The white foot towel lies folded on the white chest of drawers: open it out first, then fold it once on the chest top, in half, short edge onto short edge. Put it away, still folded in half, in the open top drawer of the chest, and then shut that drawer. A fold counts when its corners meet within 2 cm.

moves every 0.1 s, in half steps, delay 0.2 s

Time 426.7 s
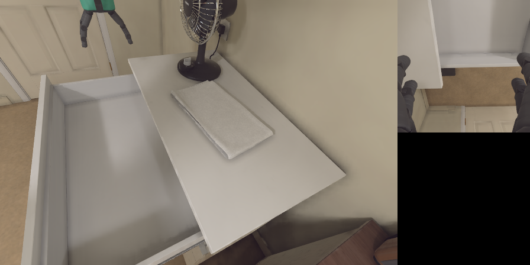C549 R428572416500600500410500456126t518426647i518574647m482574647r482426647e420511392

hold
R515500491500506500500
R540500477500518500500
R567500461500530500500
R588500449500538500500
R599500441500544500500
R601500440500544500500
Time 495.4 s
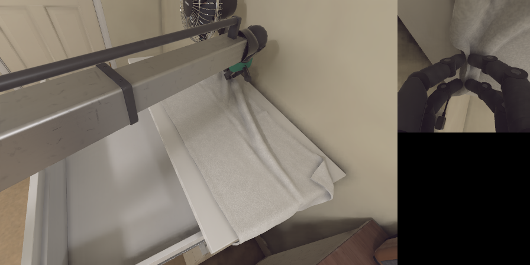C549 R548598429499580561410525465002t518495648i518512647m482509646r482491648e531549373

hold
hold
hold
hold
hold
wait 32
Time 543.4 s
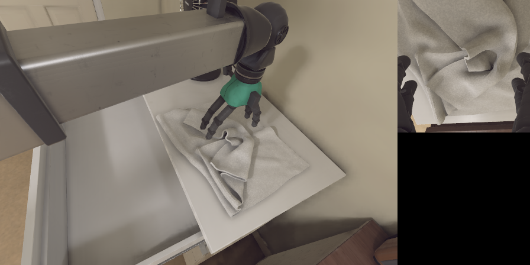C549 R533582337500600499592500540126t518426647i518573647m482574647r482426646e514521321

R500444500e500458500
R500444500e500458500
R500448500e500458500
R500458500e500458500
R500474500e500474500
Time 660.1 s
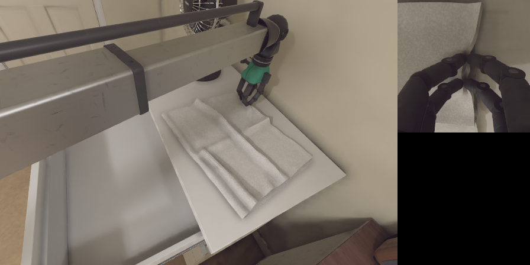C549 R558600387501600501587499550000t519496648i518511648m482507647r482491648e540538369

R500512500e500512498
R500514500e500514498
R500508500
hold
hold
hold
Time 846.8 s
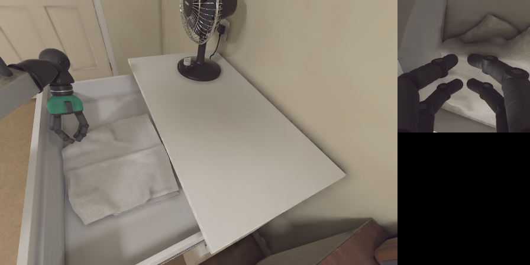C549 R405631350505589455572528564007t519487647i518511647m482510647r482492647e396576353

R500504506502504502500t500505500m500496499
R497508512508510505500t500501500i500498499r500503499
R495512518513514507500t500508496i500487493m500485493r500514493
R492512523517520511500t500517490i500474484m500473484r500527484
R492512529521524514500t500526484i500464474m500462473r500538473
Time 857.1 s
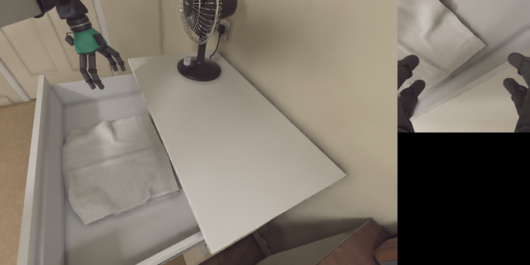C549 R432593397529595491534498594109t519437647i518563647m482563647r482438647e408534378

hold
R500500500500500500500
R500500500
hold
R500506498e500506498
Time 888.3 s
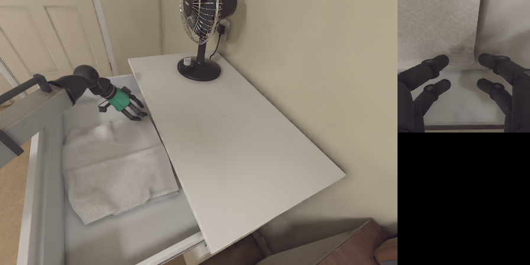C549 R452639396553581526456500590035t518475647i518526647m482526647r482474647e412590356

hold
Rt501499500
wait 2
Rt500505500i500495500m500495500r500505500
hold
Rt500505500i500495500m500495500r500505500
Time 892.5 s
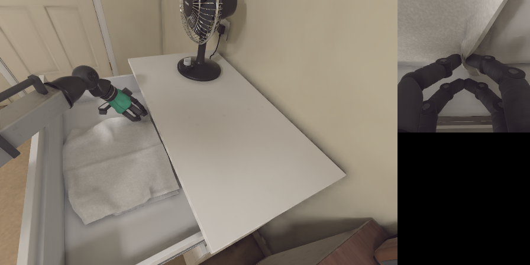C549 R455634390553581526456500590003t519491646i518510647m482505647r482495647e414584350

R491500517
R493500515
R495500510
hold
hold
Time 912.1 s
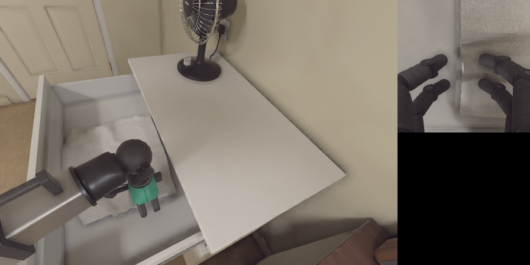C549 R477642303501600500456500590038t519473647i518527647m482527647r482473647e458580286

R500458500e502460500
R500458500e502458500
R500466500e502466500
R500482500e502482500
hold
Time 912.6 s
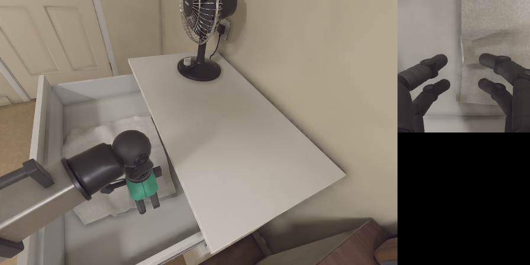C549 R477632303501600500456500590038t519473647i518527647m482527647r482473647e458570286

hold
hold
hold
R500498500
R500488500e502488500
R500474500e502474500
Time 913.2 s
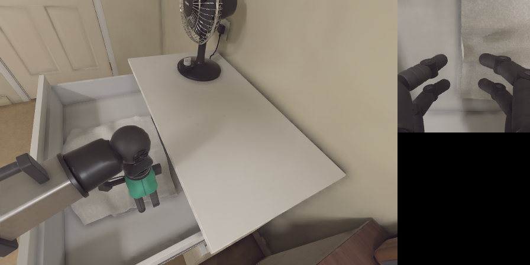C549 R477631303501600500456500590038t519473647i518527647m482527647r482473647e458569286

R500458500e502464500
R500448500e502458502
R500444500e502456502
R500442500e502458502
R500444500e502458500
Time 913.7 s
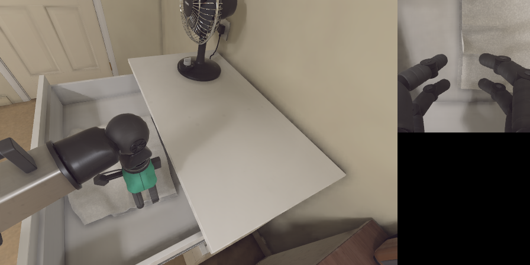C549 R477621303501600500456500590038t519473647i518527647m482527647r482473647e458559286

R500444500e502458500
R500444500e502458500
R500444500e502458502
R500452500e502458502
R500466500e502466502
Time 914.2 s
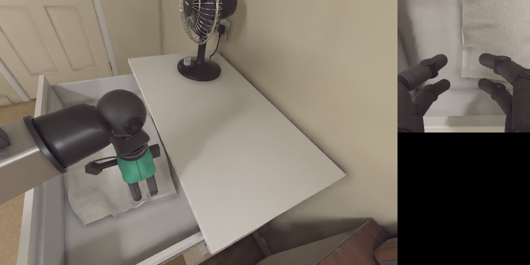C549 R477608303501600500456500590038t519473647i518527647m482527647r482473647e458547286

hold
hold
R479502516
R455500535
R432500551
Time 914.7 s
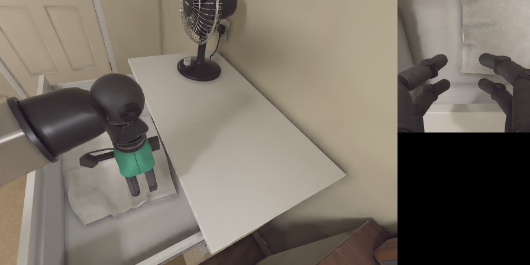C549 R475604304501600500456500590038t519473647i518527647m482527647r482473647e456543287

R419500560
R413500565500500502500
R413500567
R413500567
R411500567
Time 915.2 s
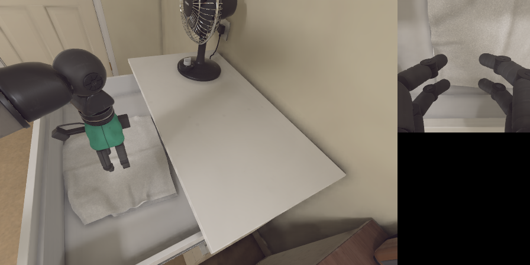C549 R453604321500600500456501590038t519473647i518527647m482527647r482473647e438543301

R411500567
R413500567
R413500567
R417500564
R434500549
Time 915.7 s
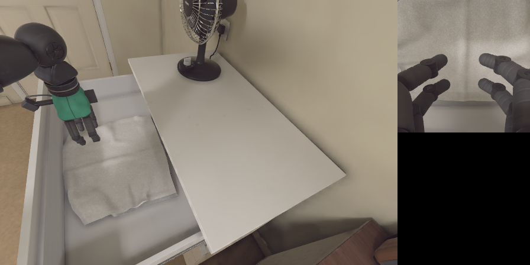C549 R428604340500600500456501590038t519473647i518527647m482527647r482473647e417543317

R455500535
R477500516
R494500506
hold
hold
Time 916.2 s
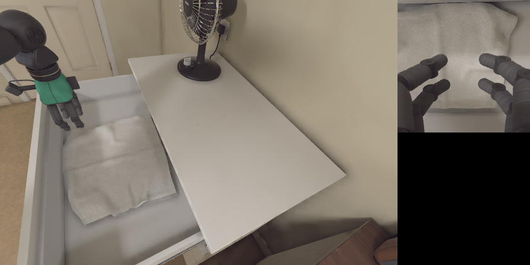C549 R417604348500600500456500590038t519473647i518527647m482527647r482473647e408543324

R474500494505500492500t500505500i500495500m500496500r500505500
R445498488507500485500m500495500
R417494484510500477500t500506500i500494500m500495500r500505500
R403492482514500471500t500506500i500494500m500495500r500505500
R395486480516500469500t500506500i500494500m500495500r500505500
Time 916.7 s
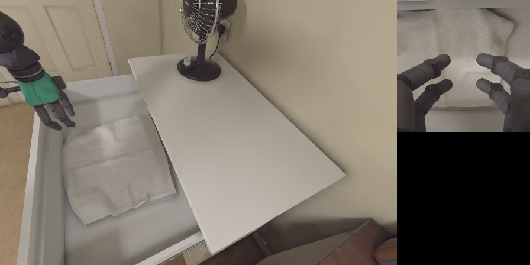C549 R406604346511599505456500590028t519478647i518522647m482523647r482477647e393542319

R393482480514500469500t500506500i500494500m500495500r500505500
R395478480514500471500t500506500i500494500m500495500r500505500
R399476482514500473500t500506500i500494500m500495500r500505500
R423480484512500479500t500506500i500494500m500495500r500505500
R449484490507500485500t500506500i500494500m500495500r500505500
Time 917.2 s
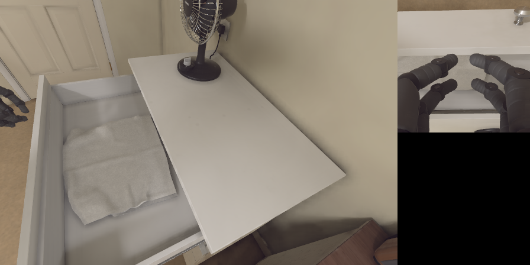C549 R378598340539590519456500590010t519488647i518513647m482516647r482485647e355542304

R474492496t500506500i500494500m500495500r500506500
Ri500494500m500495500r500506500
Rm500495500r500506500
R500500500500500500500i500496499m500494500r500505500
R500500500t500505498i500493497m500496498r500505498
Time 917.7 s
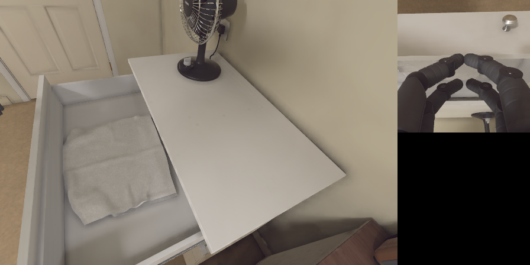C549 R371596339545587522456500590000t519494647i518507648m482509647r482493647e347542301

Rt500512494i500483491m500486492r500515492
Rt500518490i500474485m500477486r500524486
Rt500528481i500461471m500464474r500536473
R500502500
R500508500t500527483i500461472e500508500
R500522500m500465476r500535475e500522500
R500536500e500536500
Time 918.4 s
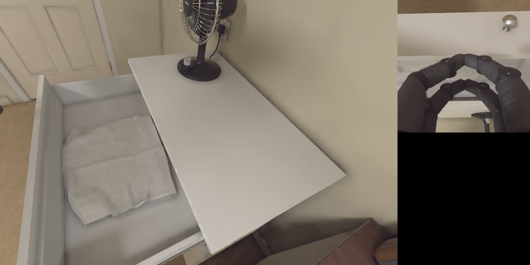C549 R371596339545587522456500590000t519496646i518506647m482506645r482496645e347543301

R500548500e504542500
R500556500e506544502
R500554500e504542502
R500552500e502542500
R500552500e502542500
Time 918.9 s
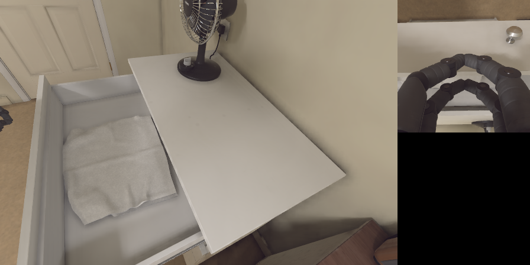C549 R371608339544587521456500590000t519497646i518506647m482505645r482496645e347555301

R500552500e502542500
R500552500e502542500
R500552500e502542500
R500550500e502542500
R500544500e498542498
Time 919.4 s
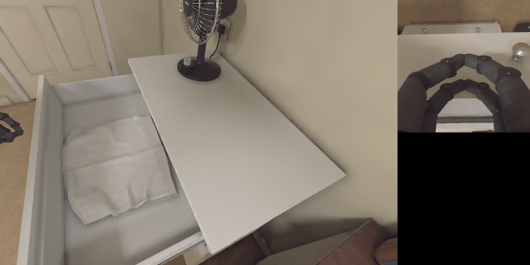C549 R371621339544588521456500590000t519497646i518506647m482505645r482496645e347567301

R500534500e496536498
hold
hold
hold
hold
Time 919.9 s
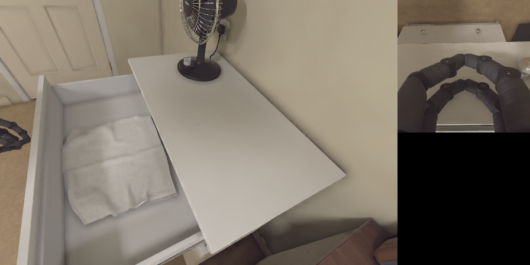C549 R371628339545587522456500590000t519497646i518506647m482505645r482496645e347574301

hold
R510502505
R521502510
R541500519
R556498526
R564500531
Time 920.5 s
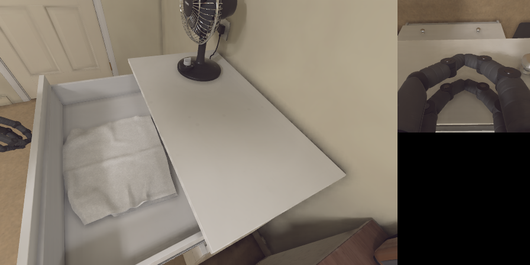C549 R376628341545587522456500590000t519497646i518506647m482505645r482496645e351575303

R569498535
R568500533
R564500531
R566500533
R566500533
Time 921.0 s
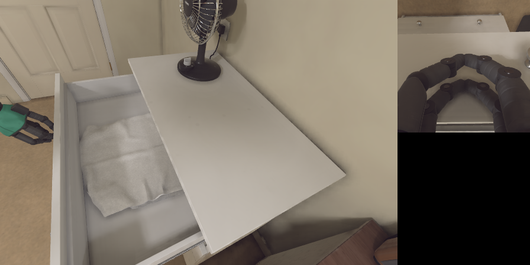C549 R393628350545587521456500590000t519497646i518506647m482505645r482496645e365574312

R566500533
R566500533
R566500533
R566500531
R564500531
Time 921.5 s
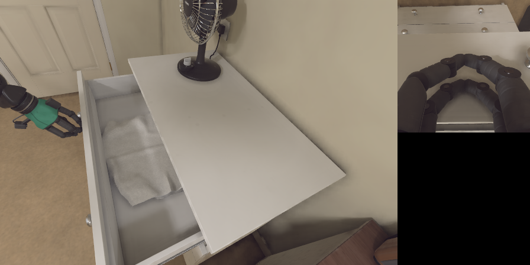C549 R411628359545587521456500590000t519497646i518506647m482505645r482496645e380574321

R566500533
R566500533
R566500533
R566500533
R566500533
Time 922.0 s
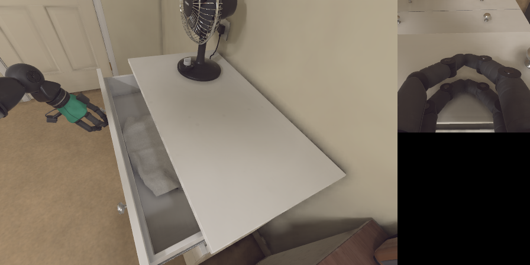C549 R429628367545587521456500590000t519497646i518506647m482505645r482496645e395574330

R566500533
R564500533
R566500533
R562500531
R548500524
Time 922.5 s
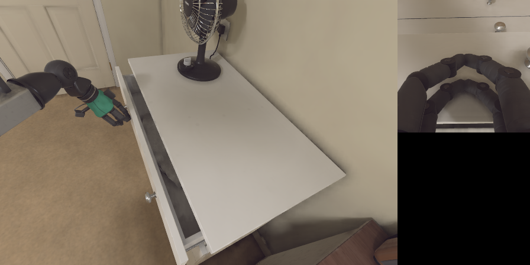C549 R446628376545587521456500590000t519497646i518506647m482505645r482496645e411574339

R529500516
R513500507
hold
hold
R500500502
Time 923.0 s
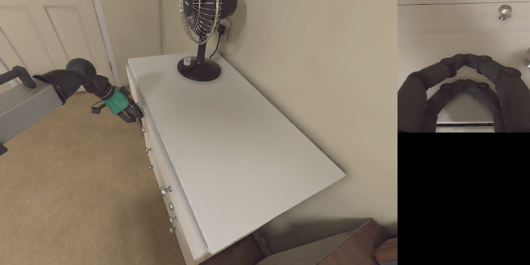C549 R454628379545587522456500590000t519497646i518506647m482505645r482496645e417574343

R502500502
R506500504
R510500507
R512500507
R512500507
R512500507
R512500507
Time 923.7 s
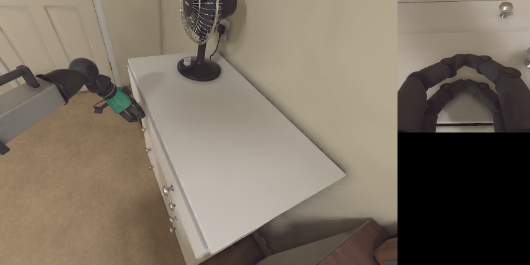C549 R456628380545587521456500590000t519497646i518506647m482505645r482496645e419574344

R512500507
R512500507
R510500505
R510500503
R510500505
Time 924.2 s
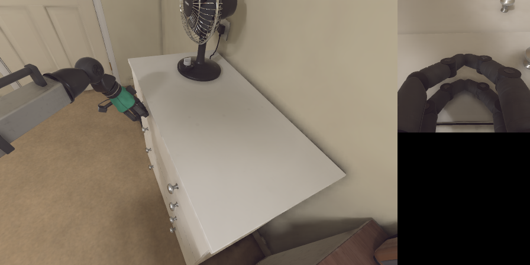C549 R459628382545587522456500590000t519497646i518506647m482505645r482496645e422574346

R510502505
R510500505
R513500507
R502502500500500500500
hold
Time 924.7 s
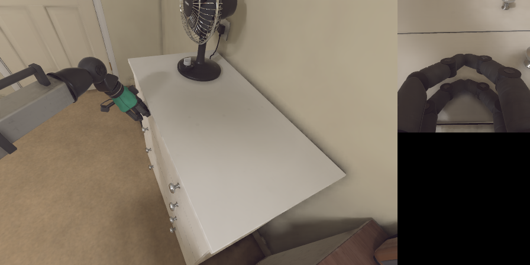C549 R460628383545587521456500590000t519497646i518506647m482505645r482496645e423574346

hold
R502500502
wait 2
R481500492
R457500481t500517489i500470481m500474484r500526483
R434500469t500490500i500502497m500504499r500495499
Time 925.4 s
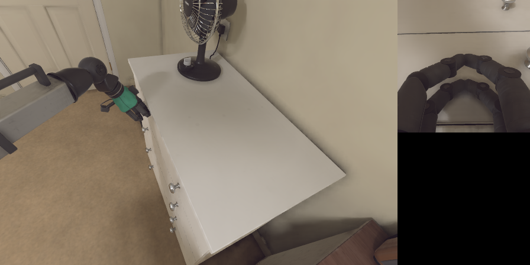C549 R460628382545587522456500590000t519497646i518506647m482505645r482496645e422574345

R421500462t500467502i500533501m500535502r500466502
R415500459t500462501i500538501m500537502r500458501
R419500460502500500500t500469500i500537501m500535501r500464501
R436500469t500484499r500481499
R455500480m500509499
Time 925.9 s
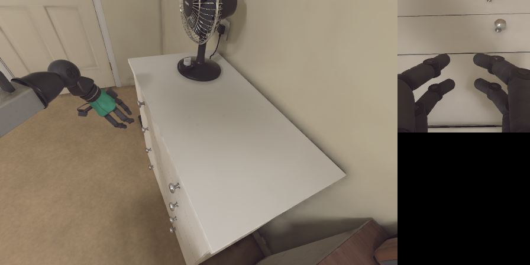C549 R440628373545587522456500590055t519463648i518534648m482535648r482464648e403574334

R479502490
hold
hold
R500500502
hold
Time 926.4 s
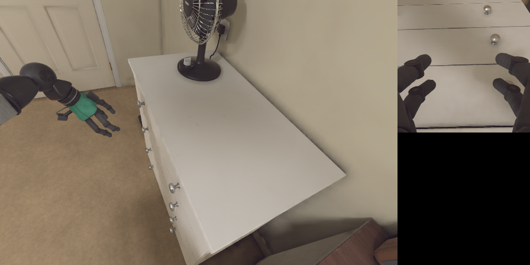C549 R432628369545587522456499590079t519453647i518547647m482548646r482453647e398574331

hold
hold
hold
hold
hold
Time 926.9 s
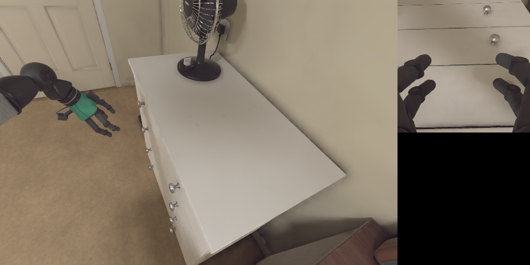C549 R432628369545586522456499590079t519453647i518547647m482548646r482453647e398574331

hold
